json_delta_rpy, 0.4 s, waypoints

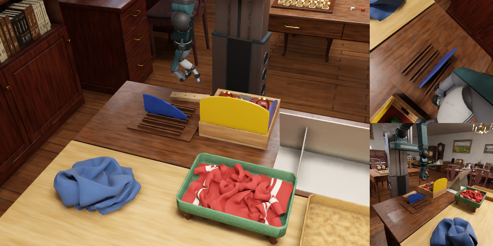R 492 38 198, -6 60 -80, 8 -79 -60, 1, tips 16 21 124, 20 36 70, 6 36 70. Base. Camera 1563 618 972, -68 -39 -62, -47 88 -5

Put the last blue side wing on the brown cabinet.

{"arm": {"position": {"x": 18.6, "y": -68.2, "z": -32.7}, "rotation": {"roll": 0.0, "pitch": 0.1, "yaw": -45.1}, "thumb": {"thumb_x": -0.2, "thumb_y": -0.2, "thumb_z": 0.0}, "index": {"index_x": 0.0, "index_y": -0.1, "index_z": 0.0}}, "base": {"forward": -0.1, "left": 0.0, "turn_left": 0.0}}
